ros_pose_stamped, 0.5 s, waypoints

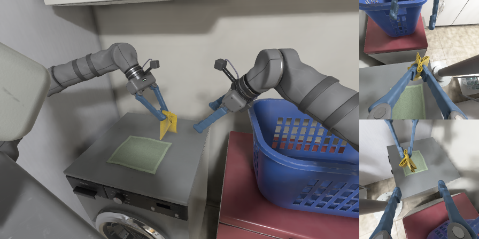R 541 -6 312, 11 67 -73, 99 1 16, 107. L 508 147 290, 0 -61 -79, -100 3 -2, 5. Camera 73 -205 620, 71 46 -53, 52 -85 -5
right_pose: {position: {x: 0.5414, y: -0.0061, z: 0.3118}, orientation: {x: -0.633, y: -0.683, z: -0.304, w: 0.201}}
right_gripper: {position: 0.1067}
left_pose: {position: {x: 0.5077, y: 0.1470, z: 0.2902}, orientation: {x: 0.656, y: -0.682, z: 0.232, w: 0.224}}
left_gripper: {position: 0.0052}

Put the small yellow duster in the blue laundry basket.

right_pose: {position: {x: 0.5014, y: 0.0934, z: 0.2638}, orientation: {x: -0.614, y: -0.613, z: -0.353, w: 0.350}}
right_gripper: {position: 0.1098}
left_pose: {position: {x: 0.5005, y: 0.1370, z: 0.2963}, orientation: {x: 0.665, y: -0.664, z: 0.241, w: 0.244}}
left_gripper: {position: 0.0000}
